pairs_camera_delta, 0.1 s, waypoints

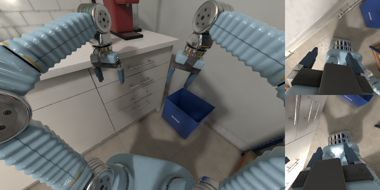R 152 -55 419, -17 68 72, 95 32 -8, 70. L -145 -72 446, 0 72 69, 99 12 -12, 94. Camera 1092, 0 -72 -69

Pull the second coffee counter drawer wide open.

R: position x=-38 y=-18 z=+104 rotation rx=+4.4 ry=-3.6 rz=+19.4 grip=-16 | L: position x=+0 y=+0 z=+0
